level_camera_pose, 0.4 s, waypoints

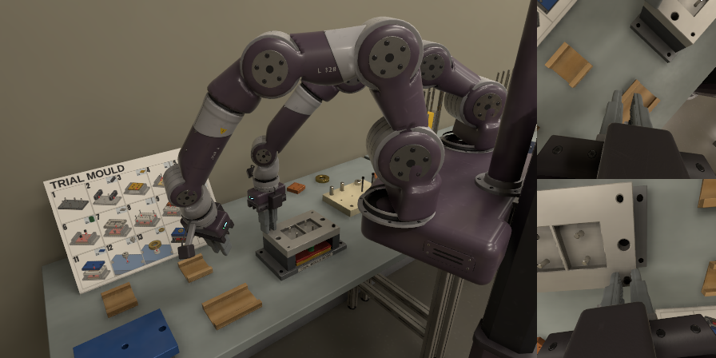R -26 550 821, 0 100 0, -78 0 -63, 15. L -131 495 664, 18 91 37, 90 0 -44, 14. Base. Camera 644, -2 44 90, 100 5 0
R493637455500600500422500437015 L467624416518591537590500456014 B500500500

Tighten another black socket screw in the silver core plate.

R493638455500600500471500404015
